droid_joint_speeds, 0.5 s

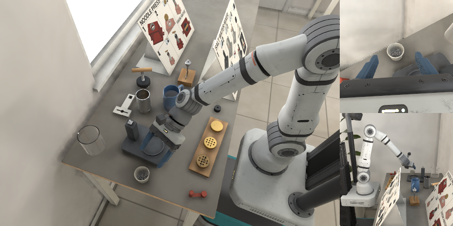R joints -13 7 132 83 38 58, 477 239 102, 31 70 -64, 92 -40 0, 80. Torso joints 317. Base. Camera 312 505 794, 21 -54 -82, -93 -37 1

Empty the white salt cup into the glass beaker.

[-0.20, 0.34, -0.07, 0.55, -0.11, -0.47, 0.27, 0.000, 0.000, 0.000, 0.000]
